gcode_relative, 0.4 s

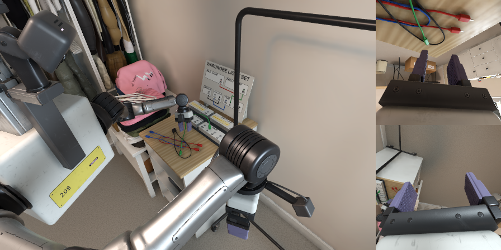R 603 13 496, 0 0 -100, 0 -100 0, 94. L 152 604 129, 18 -39 -90, 98 7 17, 40. Base. Camera 639 -239 937, -38 68 -63, 91 40 -12

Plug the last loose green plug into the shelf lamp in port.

T2 G91 G1 X-18.5 Y-20.5 Z-1.2 A-14.7 B2.1 C6.0 S39.7
